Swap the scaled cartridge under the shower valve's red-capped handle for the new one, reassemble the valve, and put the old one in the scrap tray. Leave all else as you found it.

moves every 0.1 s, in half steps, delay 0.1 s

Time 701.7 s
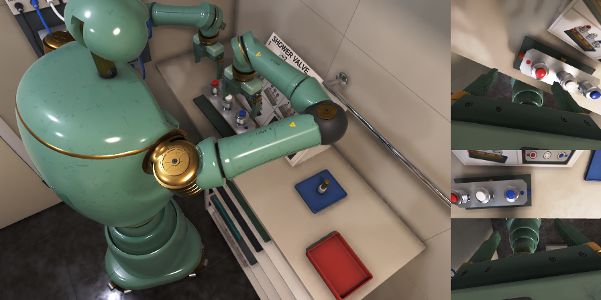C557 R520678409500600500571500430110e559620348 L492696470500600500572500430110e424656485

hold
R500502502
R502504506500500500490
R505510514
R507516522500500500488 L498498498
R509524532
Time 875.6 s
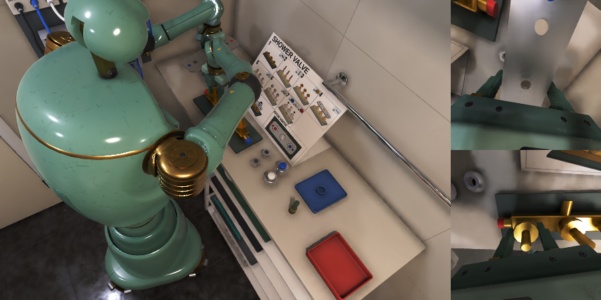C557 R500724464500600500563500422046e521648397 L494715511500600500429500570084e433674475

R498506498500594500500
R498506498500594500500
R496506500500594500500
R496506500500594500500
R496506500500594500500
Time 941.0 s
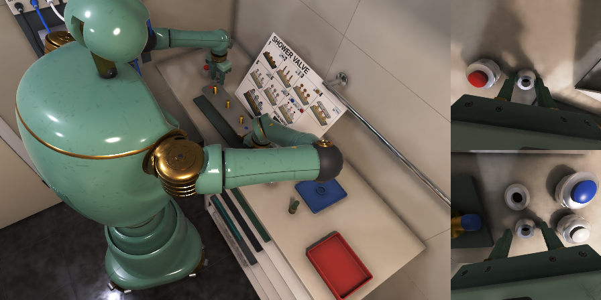C557 R540738393500600500571500430058e563642338 L502738499500600500572500430039e435671475

hold
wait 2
L498492498
L498484498
L498472500
L500460500
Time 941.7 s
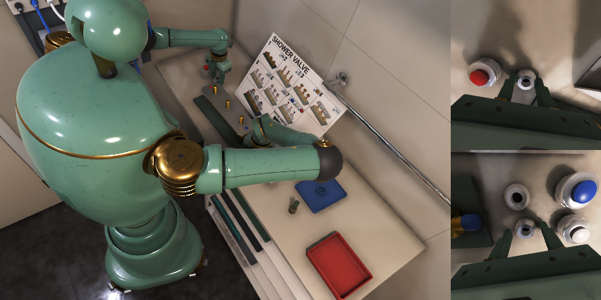C557 R540738393500600500571500430058e563642338 L502737499500600500572501430039e434670476

L502446500
L502434500
L500432498
L498434496
L498436496
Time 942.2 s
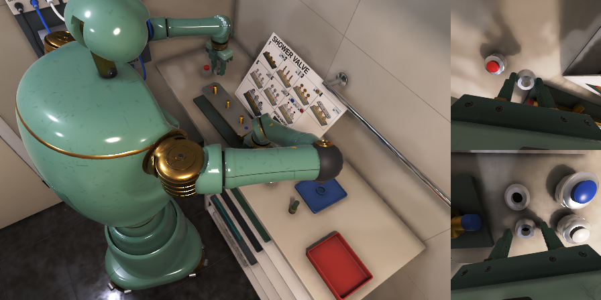C557 R540738393500600500571500430058e563642338 L502720499500600501571500430039e432662480

L498438492
L497444474
L496454456
L495472440
L495488426
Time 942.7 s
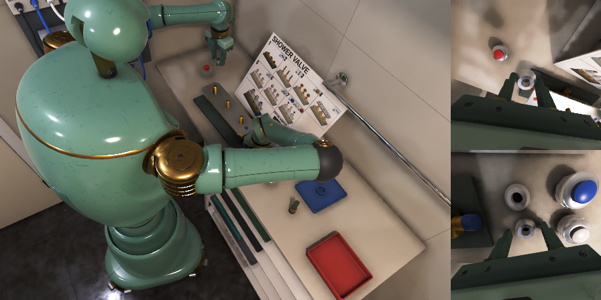C557 R540738393500600500571500430058e563642338 L501706493500600501572500430039e430657483

L494496422
L497500424
L499500426
L497502432
L496504446
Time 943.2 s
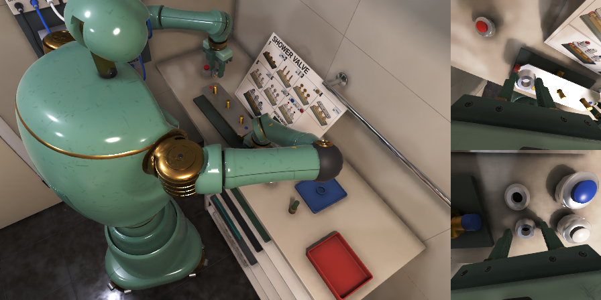C557 R540738393500600500571500430058e563642338 L500704471500600501572501430039e430655483

L496506462
L499512476
L499516486
L498516494
L498512498
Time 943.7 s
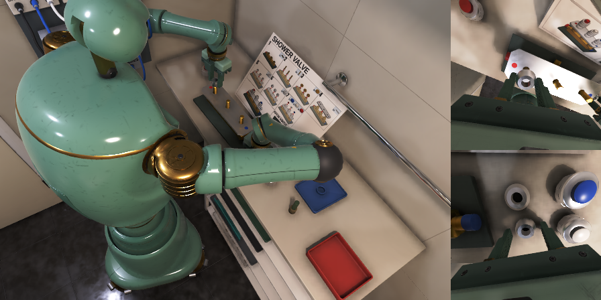C557 R540738393500600500571500430058e563642338 L500707464500600500572501430039e431657483

L498506500
hold
hold
L500502500
L500506500
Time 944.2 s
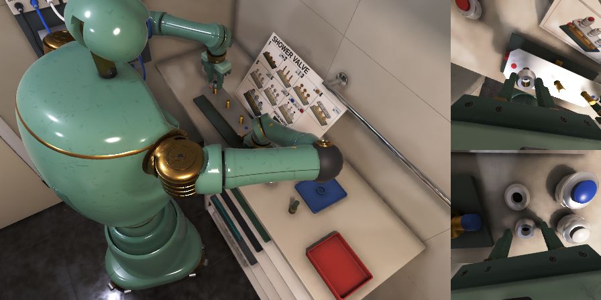C557 R540738393500600500571500430058e563642338 L500709464500600500572500430039e430658482

L500508500
L500510500
L500510500
L500510500
L500514500
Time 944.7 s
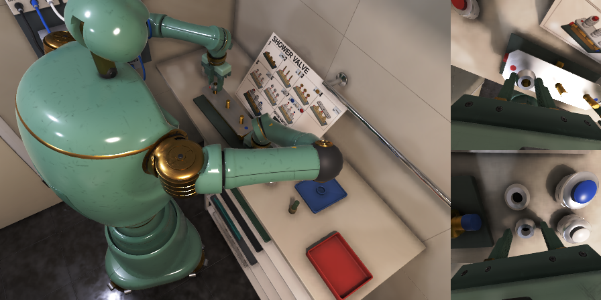C557 R540738393500600500571500430058e563642338 L500712464500600500571500430039e430660482

L500518500
L500518500
L498516500
L500514500
L500514500
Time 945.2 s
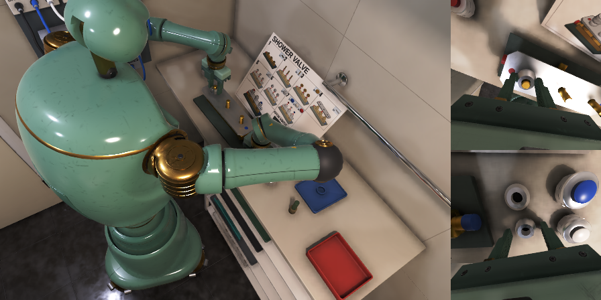C557 R540738393500600500571500430058e563642338 L500717464500600500571500430039e430663481

L500510500
L500506500
hold
L500502498
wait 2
R500500500500500500460 L498500498
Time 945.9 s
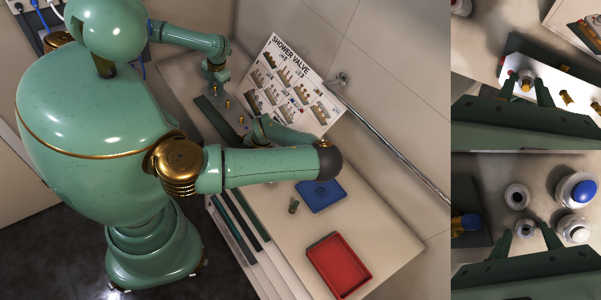C557 R540738393500600500571500430058e563642339 L500719464500600500572500430039e430664481

R500498500500500500460 L498500498500500500525
R498498500500500500460
hold
hold
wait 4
R500492498 L498492500
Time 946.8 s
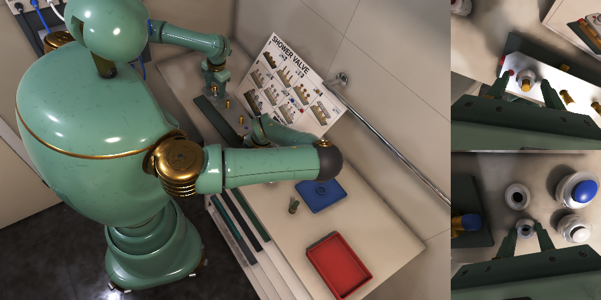C557 R540738393500600500571500430039e563642339 L500719464500600500572500430064e430664481

R500484498 L498484500
R500474500 L500472498
R500462500 L500460498
R498448498 L500452502
R498438498 L498454510
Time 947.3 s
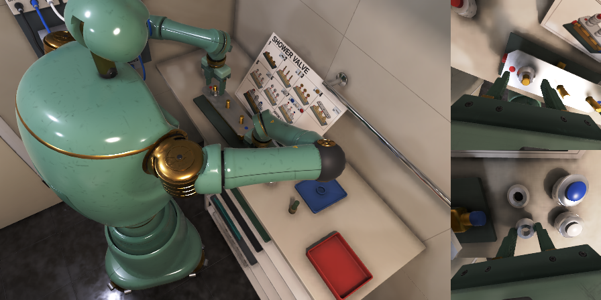C557 R540731393500600500571500430039e563637336 L500712464500600500572500430064e430658482

R498436500 L499470532
R498436502 L501488558
R498438504 L501500574e490508502
R496438506 L502502582
R491442516 L500504588
